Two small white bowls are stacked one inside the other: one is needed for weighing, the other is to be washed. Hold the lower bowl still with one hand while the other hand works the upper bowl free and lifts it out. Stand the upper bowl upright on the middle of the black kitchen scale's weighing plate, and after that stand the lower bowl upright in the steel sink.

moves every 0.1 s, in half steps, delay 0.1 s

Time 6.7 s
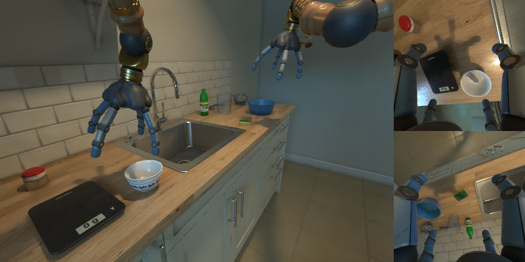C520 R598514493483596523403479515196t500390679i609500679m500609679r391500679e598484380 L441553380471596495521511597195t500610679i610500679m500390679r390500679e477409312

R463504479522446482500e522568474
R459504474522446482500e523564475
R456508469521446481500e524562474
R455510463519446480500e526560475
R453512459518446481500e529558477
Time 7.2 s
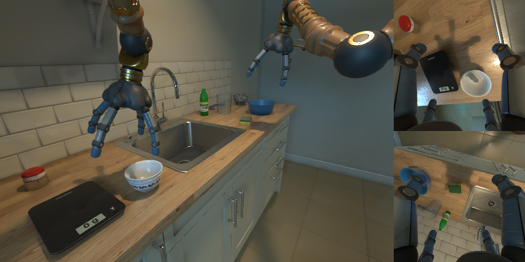C520 R587515488486593534406498466196t500390679i609500679m500609679r391500679e604503372 L441553380471596495521511597195t500610679i610500679m500390679r390500679e477409312

R454516455517448483500e530554476
R456518453515450481500e531550479
R459520453515450481500e531546481
R461522450512452482500e529542480
R464522449510456485500e527538483
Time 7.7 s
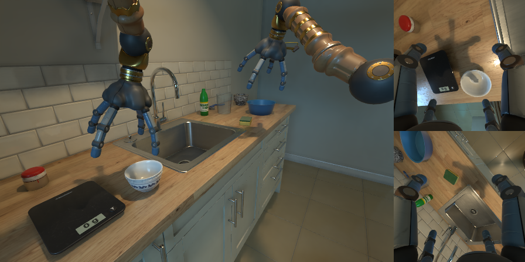C520 R573520475484589543441526424196t500390679i609500679m500609679r391500679e613518365 L441553380471596495521511597195t500610679i610500679m500390679r390500679e477409312

R467522452509460486500e527534486
R473520454509464486500e524530486
R476520457507468488500e523524488
R481520461506472489500e519522490
R484516466505476491500e516518493
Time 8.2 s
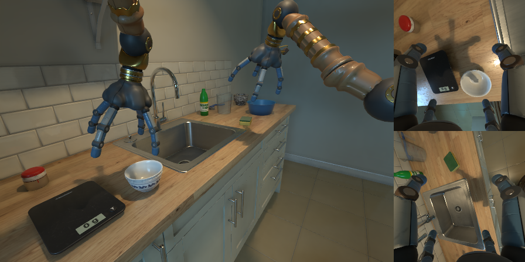C520 R563527463481588544478540411196t500390679i609500679m500609679r391500679e621528361 L441553380471596495521511597195t500610679i610500679m500390679r390500679e477409312

R487512471504480493500
R492510478504486495500
R496506483503490497500
R500502490501494498500
hold
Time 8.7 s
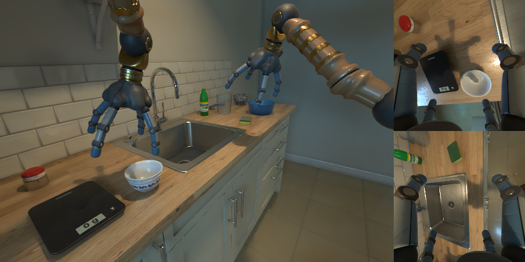C520 R559530456480587545495545411196t500390679i609500679m500609679r391500679e625532359 L441553380471596495521511597195t500610679i610500679m500390679r390500679e477409312

hold
hold
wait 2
R504496495
hold
hold
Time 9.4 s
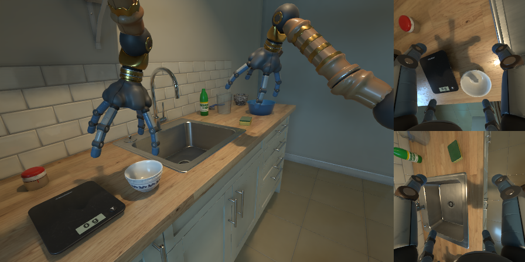C520 R559530455479587545497545411196t500390679i609500679m500609679r391500679e625533358 L441553380471596495521511597195t500610679i610500679m500390679r390500679e477409312

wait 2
R503496500500498500500
R500492503504496498500
R498490506508494499500
R496486507513492497500e507504511
R494482508514488496500e509504515
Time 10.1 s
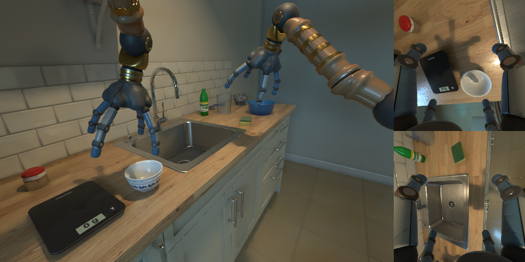C520 R559529457479585547501549413196t500390679i609500679m500609679r391500679e625533359 L441553380471596495521511597195t500610679i610500679m500390679r390500679e477409312

R491480511517486496500e509504515
R488476511521484494500e510506513
R485474511522482492500e511508515
R482474509525478492500e513508516
R481472508527476489500e517510514
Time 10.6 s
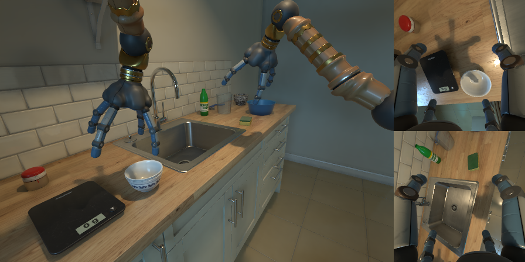C520 R555523461476577559517563424196t500390679i609500679m500609679r391500679e628535363 L441553380471596495521511597195t500610679i610500679m500390679r390500679e477409312

R478470505530476489500e519512515
R476470501531474487500e522514518
R473472496533472486500e524514518
R468474489534470484500e526514516
R464478484535468482500e527516514
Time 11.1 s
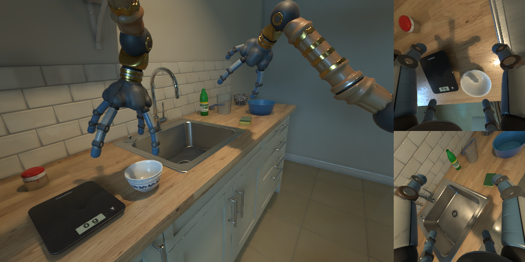C520 R548515462471564571541576449196t500390679i609500679m500609679r391500679e634538367 L441553380471596495521511597195t500610679i610500679m500390679r390500679e477409312

R464480478538468482500e530518514
R463484469538468482500e531518513
R459490461538466479500e531516513
R453492456540466476500e527512512
R449496452543466473500e524510512
